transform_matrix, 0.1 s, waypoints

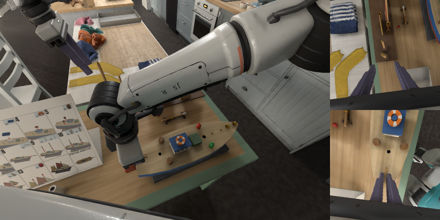R 285 124 140, 1 -2 -100, -86 -52 0, 9. L 547 377 277, 13 -23 -96, -86 -51 0, 56. Base. Head 9 51. Camera 145 12 572, 62 10 -77, 16 -99 0
right matrix: 0.518 -0.855 0.013 0.285 -0.855 -0.518 -0.017 0.124 0.021 -0.003 -1.000 0.140; gripper: 0.009
left matrix: 0.496 -0.858 0.134 0.547 -0.826 -0.514 -0.231 0.377 0.267 0.004 -0.964 0.277; gripper: 0.056
base: 0.000 0.000 0.000
head: 0.164 0.885

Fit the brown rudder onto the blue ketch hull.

right matrix: 0.504 -0.864 0.012 0.284 -0.863 -0.504 -0.015 0.125 0.019 -0.003 -1.000 0.134; gripper: 0.007
left matrix: 0.500 -0.855 0.138 0.547 -0.823 -0.518 -0.233 0.377 0.270 0.003 -0.963 0.277
